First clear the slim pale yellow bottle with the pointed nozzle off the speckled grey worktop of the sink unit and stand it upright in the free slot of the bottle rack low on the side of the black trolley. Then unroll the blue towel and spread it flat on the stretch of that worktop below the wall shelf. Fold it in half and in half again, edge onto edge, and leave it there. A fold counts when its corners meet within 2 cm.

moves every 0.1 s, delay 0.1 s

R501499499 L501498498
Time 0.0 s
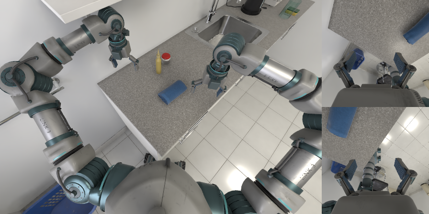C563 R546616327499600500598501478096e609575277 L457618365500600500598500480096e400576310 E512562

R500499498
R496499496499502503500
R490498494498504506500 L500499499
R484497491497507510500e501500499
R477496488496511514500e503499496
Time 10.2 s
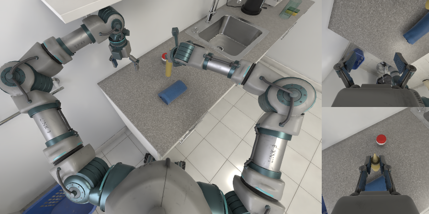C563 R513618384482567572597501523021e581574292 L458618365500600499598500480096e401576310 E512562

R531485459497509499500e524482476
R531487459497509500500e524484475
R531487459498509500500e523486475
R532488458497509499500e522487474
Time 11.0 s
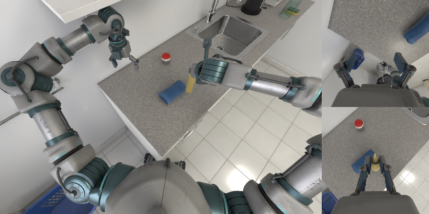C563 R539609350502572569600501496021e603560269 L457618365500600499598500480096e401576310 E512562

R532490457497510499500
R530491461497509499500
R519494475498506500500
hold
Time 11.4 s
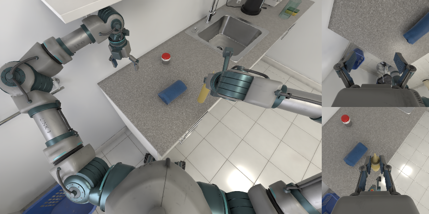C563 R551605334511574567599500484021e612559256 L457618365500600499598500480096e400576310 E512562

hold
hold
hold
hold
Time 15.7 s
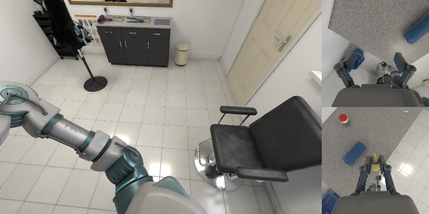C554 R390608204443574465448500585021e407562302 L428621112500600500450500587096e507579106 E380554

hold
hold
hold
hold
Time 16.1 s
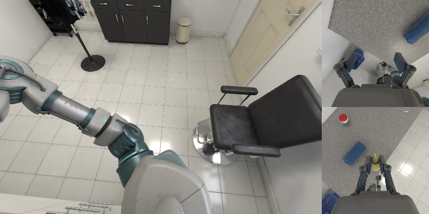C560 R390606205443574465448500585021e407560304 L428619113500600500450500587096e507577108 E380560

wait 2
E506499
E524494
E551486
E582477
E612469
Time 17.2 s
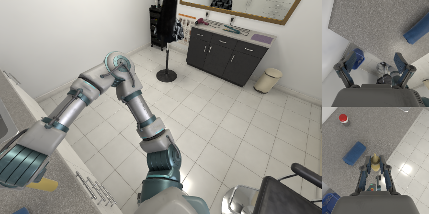C549 R398610280434574510515500599021e475563343 L368623185500600500518500598096e424581129 E420549

E652458
E635463
E611469
E581477
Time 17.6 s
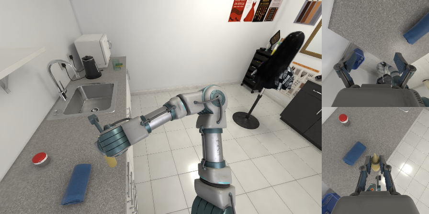C539 R448613328453574548571500570021e548567333 L367627270500600500573500568096e379584192 E457539

E547487
hold
hold
hold
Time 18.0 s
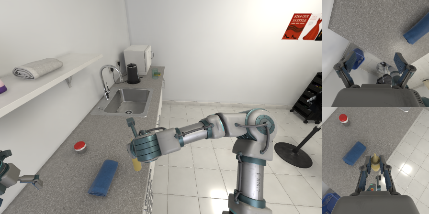C536 R471615336464574557585500553021e570569319 L379628297500600500586500551096e374586218 E470535

hold
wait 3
B499499500
B499498500
B498497500
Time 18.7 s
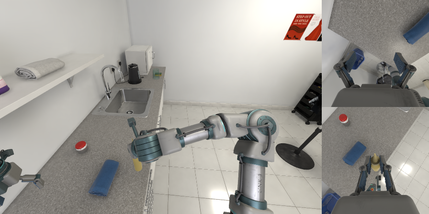C536 R472615337465574557585500553021e570569319 L380628298500600500586500550096e374586219 E470535

B496496500
B495495500
B495494500
B494493500
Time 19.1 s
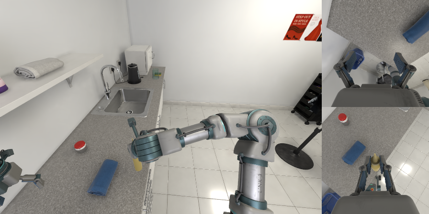C536 R472615337465574557585500553021e571569319 L380628298500600500586500550096e375586219 E470535

B494493500
B494493500
B493492500
B493492500
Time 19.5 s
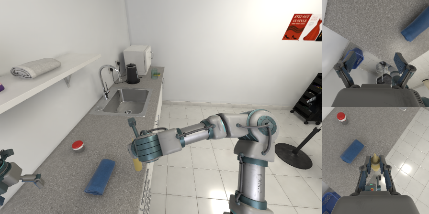C536 R472615337465574557585500553021e570569319 L380628298500600500587500550096e374586219 E470535

B494493500
B494493500
B494493500
B495494500
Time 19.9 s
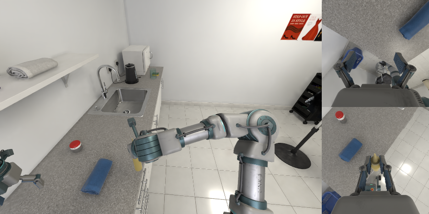C536 R471615337465574557585500553021e570569319 L380628298500600500586500550096e374586219 E470535

B496496500
B497497500
B498497500
hold
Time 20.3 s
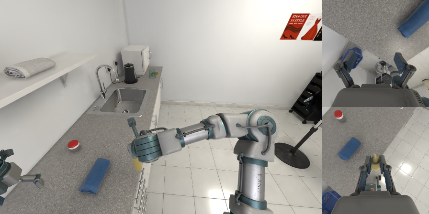C536 R471615337465574557585500553021e570569319 L380628298500600500586500550096e374586219 E470535

B499499500
B499499500
B498498500
B497497500
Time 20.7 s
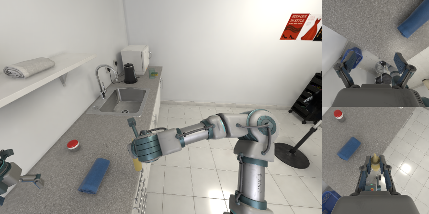C536 R471615337465574557585500553021e570569319 L380628298500600500586500550096e374586219 E470535

B496495500
B495494500
B494493500
B494493500
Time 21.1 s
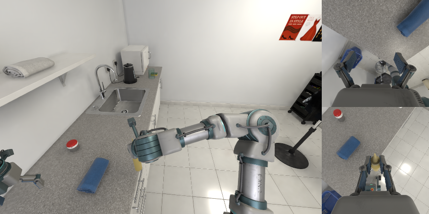C536 R472615337465574557585500553021e571569319 L380628298501600500586500550096e375586219 E470535

B494493500
B493493500
B493492500
B493492500
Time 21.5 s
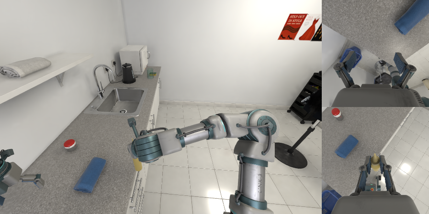C536 R472615337465574557585500553021e570569319 L380628298500600500587500550096e374586219 E470535

B494493500
B494493500
B495494500
B495495500
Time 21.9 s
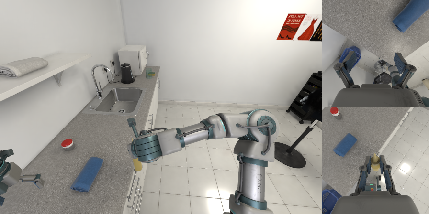C536 R471615337465574557585500553021e570569319 L380628298500600500586500550096e374586219 E470535

B496496500
B497497500
hold
B500499500
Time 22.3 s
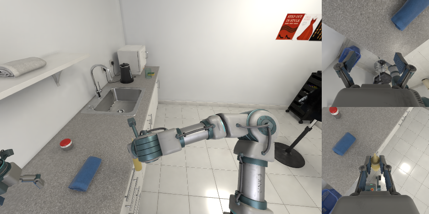C536 R471615337465574557585500553021e570569319 L380628298500600500586500550096e374586219 E470535

B500499500
B498498500
B497497500
B497496500
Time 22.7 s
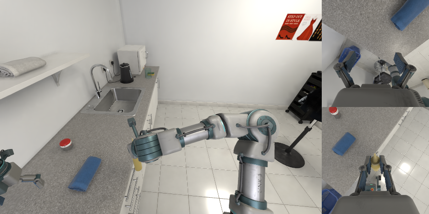C536 R472615337465574557585500553021e570569319 L380628298500600500586500550096e375586219 E470535

B496495500
B495494500
B494493500
B493492500
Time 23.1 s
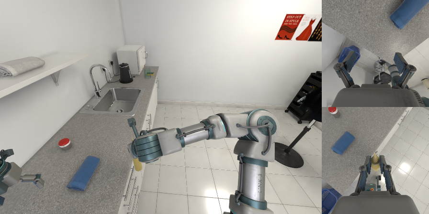C536 R472615337465574557585500553021e571569319 L380628298500600500586500550096e375586219 E470535

B493492500
B493492500
B494493500
B494493500
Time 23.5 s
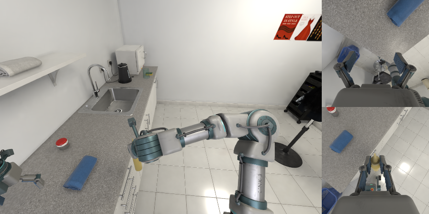C536 R472615337465574557585500553021e571569319 L380628298500600500586500550096e375586219 E470535

B494493500
B494493500
B495494500
B495495500
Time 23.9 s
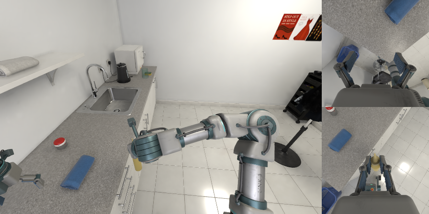C536 R471615337465574557585500553021e570569319 L380628298500600500586500550096e374586219 E470535

B496496500
B498497500
hold
B499499500
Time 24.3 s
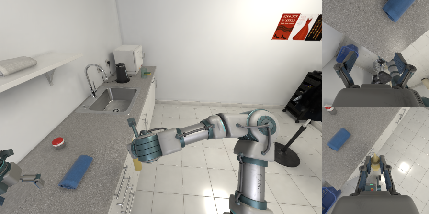C536 R471615337465574557585500553021e569569319 L380628298500600500586500550096e374586219 E470535

hold
B498498500
B497497500
B496495500
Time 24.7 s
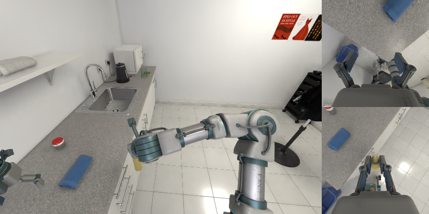C536 R472615337465574557585500553021e570569319 L380628298500600500586500550096e374586219 E470535

B496495500
B495494500
B494493500
B494492500
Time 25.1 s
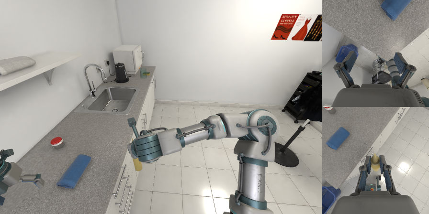C536 R472615337465574557585500553021e570569319 L380628298500600500586500550096e375586219 E470535

B493492500
B493493500
B493493500
B494493500
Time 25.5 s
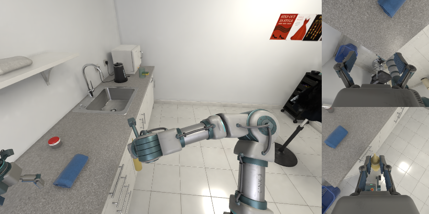C536 R472615337465574557585500553021e570569319 L380628298500600500586500550096e374586219 E470535

B494493500
B494493500
B495494500
B496495500
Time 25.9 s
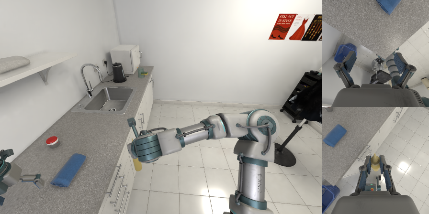C536 R471615337465574557585500553021e570569319 L380628298500600500586500550096e374586219 E470535

B497496500
hold
B499499500
hold
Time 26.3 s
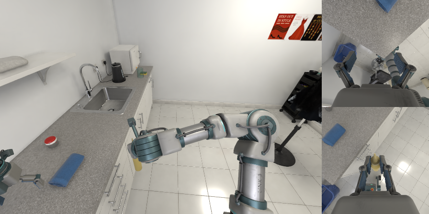C536 R471615337465574557585500553021e569569319 L380628298500600500586500550096e374586219 E470535

B498498500
B496496500
B495494500
B494493500
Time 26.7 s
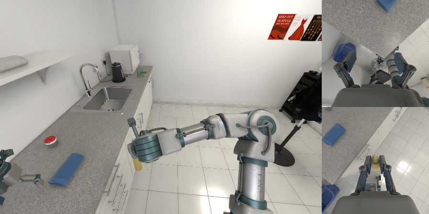C536 R472615337465574557585500553021e571569319 L380628298501600500586500550096e375586219 E470535

B494493500
B495494500
B496495500
hold
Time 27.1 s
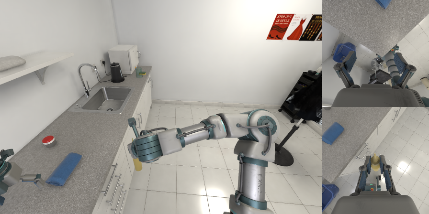C536 R472615337465574557585500553021e571569319 L380628298500600500586500550096e375586219 E470535

B501498497
B508493486
B516485471
B523476456
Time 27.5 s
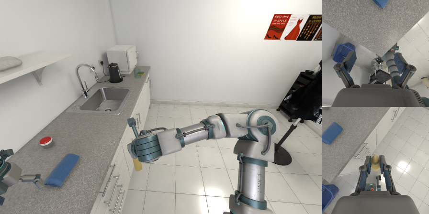C535 R472614337465574557585500553021e570569321 L380628298500600500586500550096e375586221 E470535

B529468444
B534463435
B536461431
B536462431
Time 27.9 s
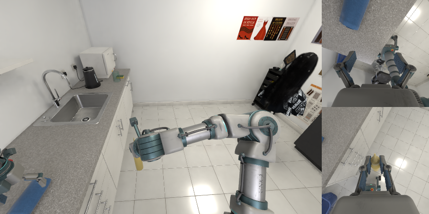C535 R474615338465574557585499553021e579570323 L382629300501600500586499550096e379585229 E470535

B534465434
B528471444
B522478456
B515486470
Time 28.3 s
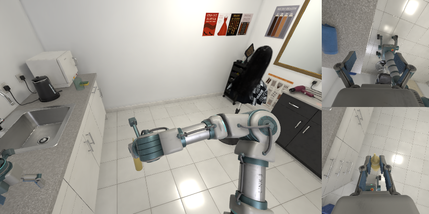C536 R472615336464575556585501553021e570569317 L380628297500600499587501550096e373585217 E470535

B507494486
R495497494501500499500
B500500500
B501499499
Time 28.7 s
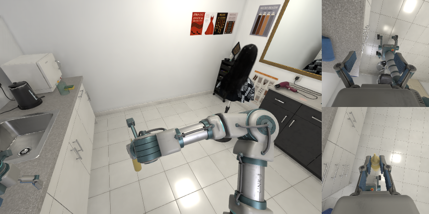C536 R470615335464574557585500553021e567568317 L378628296500600499586501550096e372586216 E470535

B501498497
B502497496
B503496496
B503496495
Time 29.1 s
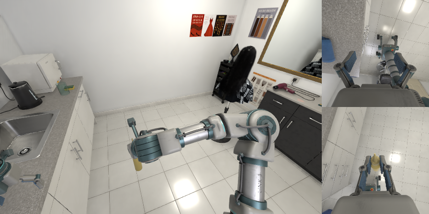C536 R472615337465574557585499553021e571569319 L380628298501600500586500550096e375586219 E470535

B503497494
B504497493
B504497493
B504496492
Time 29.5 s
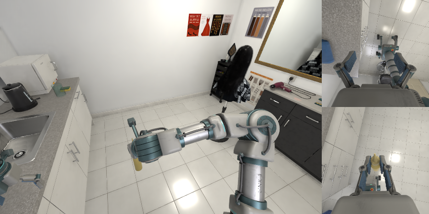C536 R471615337465574557585500553021e570569319 L380628298500600500586500550096e374586219 E470535

B505496491
B506495490
B506494489
B506494489
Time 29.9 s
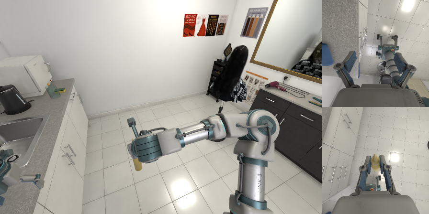C536 R471615337465574557585500553021e570568319 L380628298500600500586500550096e374586219 E470535

B506494489
B506494488
B507493487
B507493487
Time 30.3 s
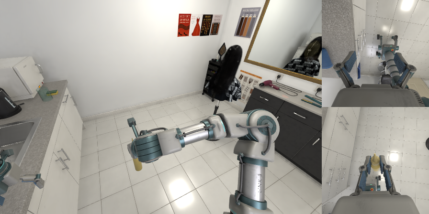C536 R472615337465574557585500553021e571569319 L380628298500600500586500550096e374586220 E470535

B507493487
B507493486
B508493486
B508493486
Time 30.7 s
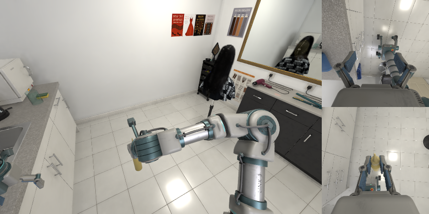C536 R472615337465574557585500553021e571568319 L380628298500600500586500550096e374586220 E470535

B508492486
B508492485
B508492485
B508493485
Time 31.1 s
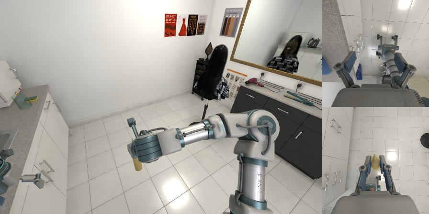C536 R472615337465574557585500553021e570568319 L380628298500600500586500550096e375586219 E470535

B508492485
B508492485
B508492486
B507493486
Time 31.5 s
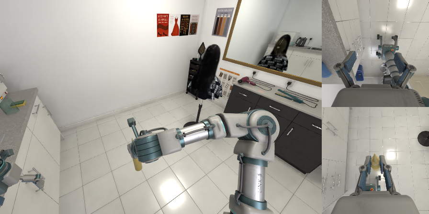C536 R472615337465574557585500553021e570568319 L380628298500600500586500550096e374586219 E470535

B507493486
B508493486
B508493486
B507493486
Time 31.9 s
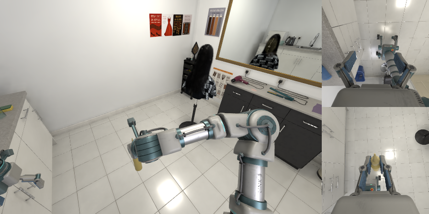C536 R471614337465574557585500553021e570569319 L380628298500600500586500550096e374586219 E470535

B507493487
B507493488
B507493488
B506494488
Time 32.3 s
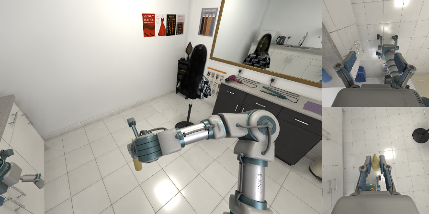C536 R471615337465574557585500553021e570568319 L380628298500600500586500550096e374586219 E470535

B506495489
B505495489
B505495490
B505495491
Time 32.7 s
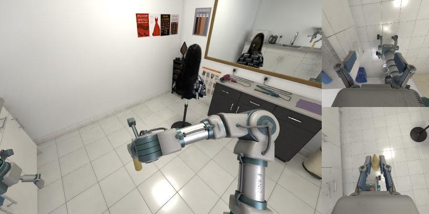C536 R471615337465574557585500553021e570568319 L380628298500600500586500550096e374586220 E470535

B505495492
B504496492
B504496493
B504497494
